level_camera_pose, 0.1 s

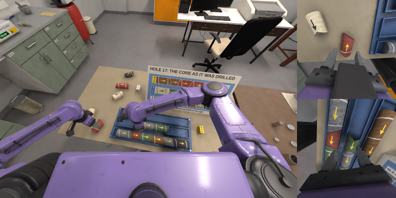R -57 611 179, 0 100 1, -29 0 96, 58. L -351 618 188, 1 100 0, 91 0 -42, 58. Base. Head 0 59. Camera 695, 0 86 52, 100 0 0
R486653295500600501471500596058 L412655297501600500591500458058 B500500500 E500500

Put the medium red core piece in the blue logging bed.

L413661298500600500591500458069
